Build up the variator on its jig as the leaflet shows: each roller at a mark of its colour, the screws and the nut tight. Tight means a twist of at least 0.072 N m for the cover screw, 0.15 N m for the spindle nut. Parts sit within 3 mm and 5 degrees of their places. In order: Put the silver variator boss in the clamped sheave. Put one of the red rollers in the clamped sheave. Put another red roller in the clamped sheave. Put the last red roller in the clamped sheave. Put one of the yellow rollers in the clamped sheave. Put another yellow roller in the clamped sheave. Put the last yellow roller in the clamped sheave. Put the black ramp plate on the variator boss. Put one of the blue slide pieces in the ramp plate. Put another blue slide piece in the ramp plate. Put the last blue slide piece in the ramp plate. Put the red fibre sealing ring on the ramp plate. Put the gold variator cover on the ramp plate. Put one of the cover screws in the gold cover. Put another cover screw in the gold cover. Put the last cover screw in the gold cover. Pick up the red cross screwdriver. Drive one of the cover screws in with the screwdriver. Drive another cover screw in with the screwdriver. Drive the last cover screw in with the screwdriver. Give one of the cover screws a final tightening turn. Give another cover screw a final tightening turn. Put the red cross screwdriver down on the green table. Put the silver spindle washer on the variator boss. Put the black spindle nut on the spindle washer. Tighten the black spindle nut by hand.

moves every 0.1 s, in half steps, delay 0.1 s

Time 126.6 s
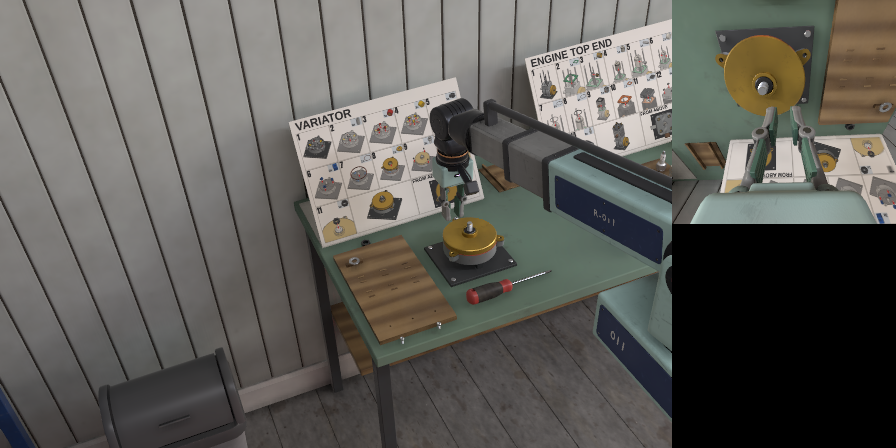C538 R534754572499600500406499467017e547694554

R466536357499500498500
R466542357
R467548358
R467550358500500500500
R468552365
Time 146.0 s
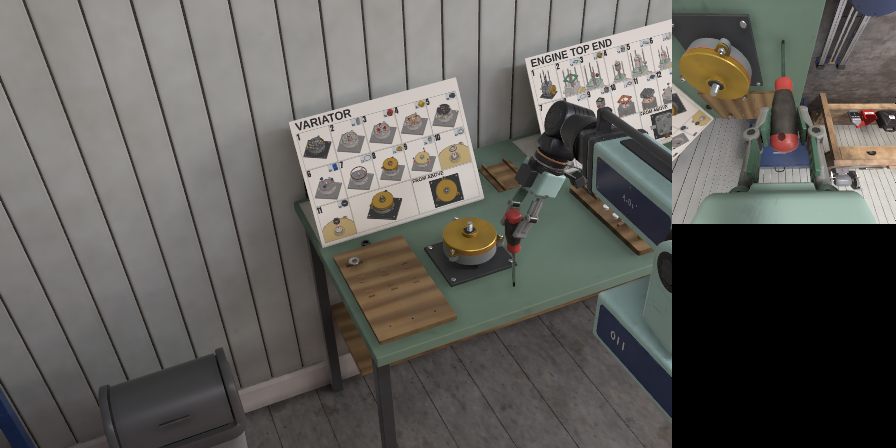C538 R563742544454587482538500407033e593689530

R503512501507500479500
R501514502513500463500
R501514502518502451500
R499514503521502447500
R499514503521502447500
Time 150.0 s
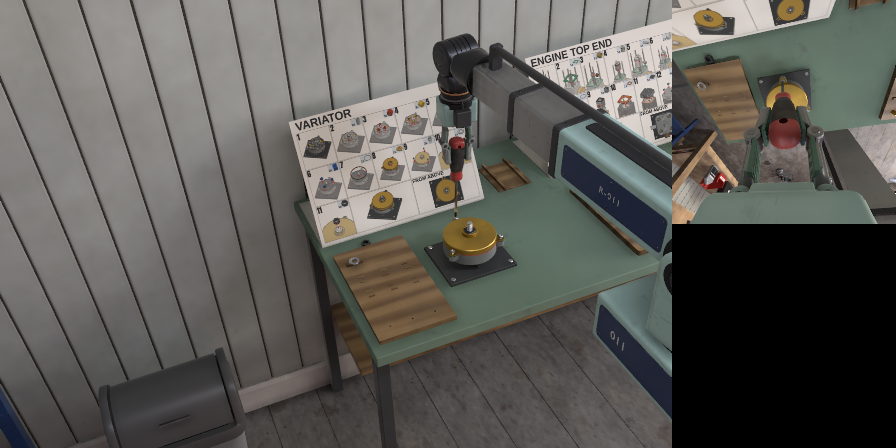C538 R539725587500600500598500520032e550669564

R501508497500596500500
R500508496500634500500
R500508496500650500500
R497506495500654500500
R497506495500654500500
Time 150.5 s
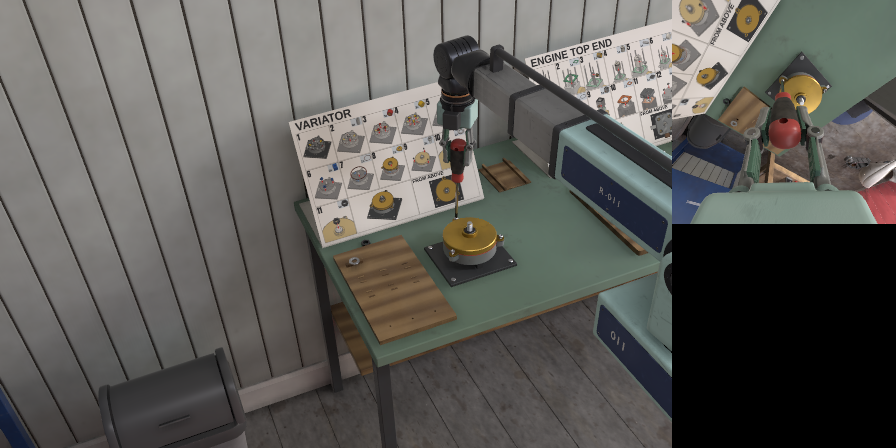C538 R539726586500600500585500447032e550670564

R496506495500654500500
R496506495500654500500
R495508498500654500500
R495508498500654500500
R494508501500654500500
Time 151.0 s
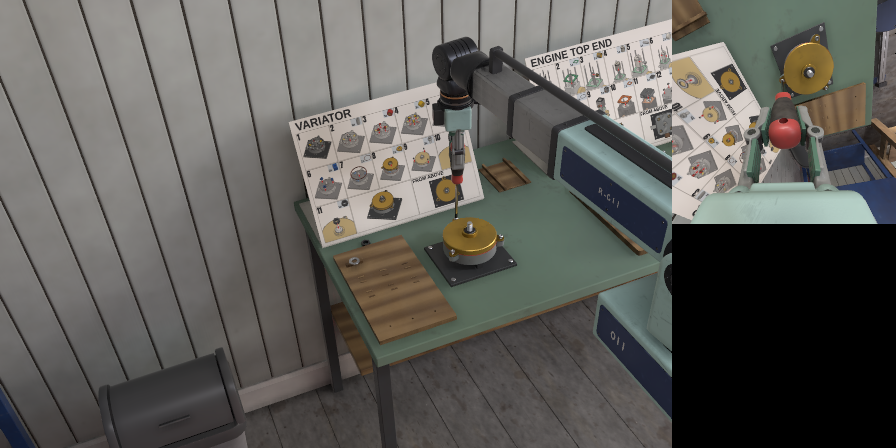C538 R538726585500600500491500400032e549670562

R494506501500652500500
R495506503500652500500
R495506504500654500500
R497506504500654500500
R498506505500654500500
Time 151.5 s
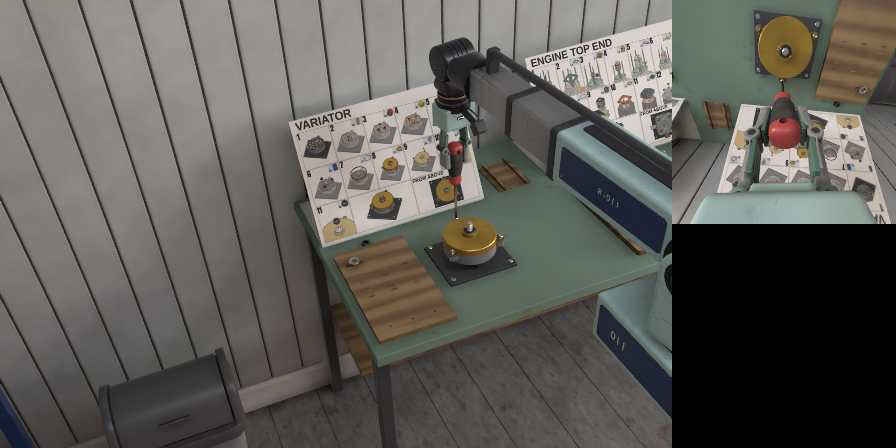C538 R537726585500600500407500464032e548670562

R498506505500654500500
R498506505500654500500
R501506506500654500500
R503506505501654502500
R503506505501654502500
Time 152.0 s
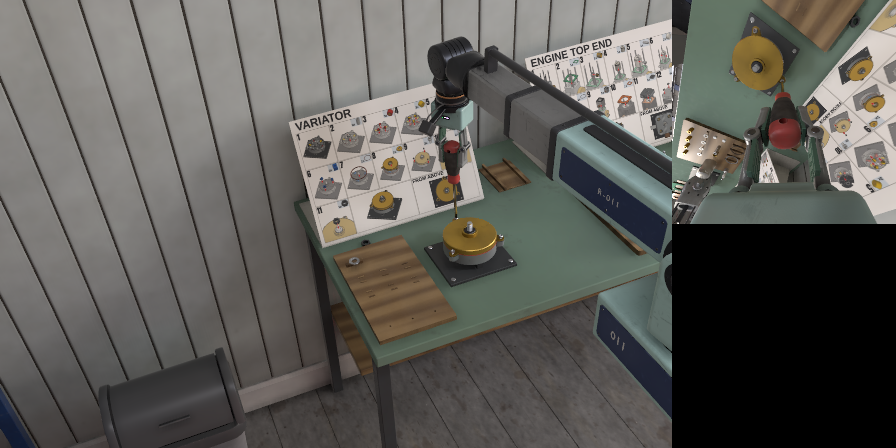C538 R537726586501600500426500567032e547670564

R504506505501654502500
R504506505500654500500
R506506504501654502500
R505506502501654502500
R504506500501646502500
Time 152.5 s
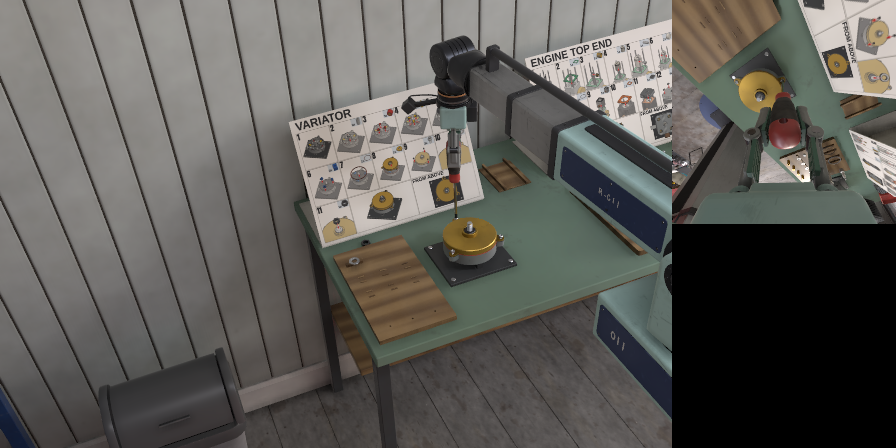C538 R538726587500600500528500596032e548670565

R503506501500604500500
R500506500500556500500
hold
hold
hold
